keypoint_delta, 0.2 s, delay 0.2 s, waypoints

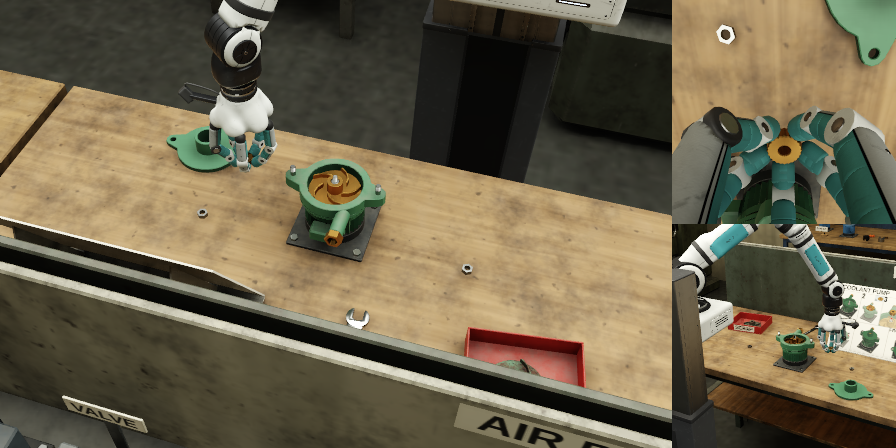R -151 976 983, 0 100 0, 95 0 32, 20, tips 0 -19 147, 18 -6 147, 11 15 147, -11 14 147, -17 -6 146. Base. Camera 1090, 1 76 65, 100 -1 0

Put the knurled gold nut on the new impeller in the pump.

R615457456520499498485499501t500512493i485505492m489484489r511486490l513504493 B500500500
